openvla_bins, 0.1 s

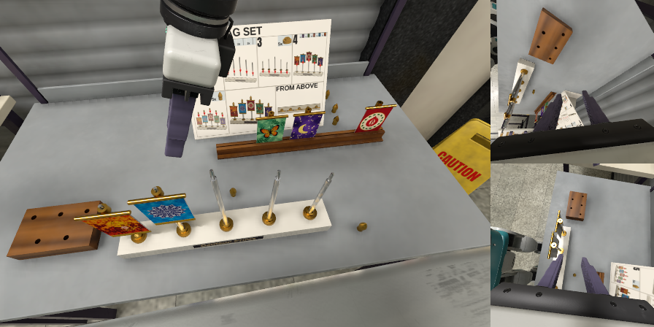R -107 -44 347, -34 58 74, -14 -81 57, 46. L -472 -34 376, 45 1 89, -75 -54 38, 51. Base. Head -10 55. Camera 551, 0 -57 -82

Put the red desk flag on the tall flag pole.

141 122 134 128 128 128 91 128 128 128 128 128 128 101 128 128 128 128 128
